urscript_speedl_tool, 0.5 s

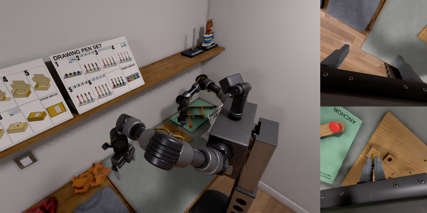R 153 1116 1184, 0 100 1, -1 1 -100, 6. L -197 771 545, 0 100 0, 49 0 87, 110. Base. Camera 1201, -2 59 80, 100 4 0

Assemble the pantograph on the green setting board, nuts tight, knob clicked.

speedl(in_tool([0.002, -0.001, -0.041, 0.00, 0.00, 0.00]), a=5) # right
rq_move(254) # right
speedl(in_tool([0.000, 0.000, 0.000, 0.00, 0.00, 0.00]), a=5) # left
rq_move(0) # left
set_base([0.000, 0.000, 0.000])
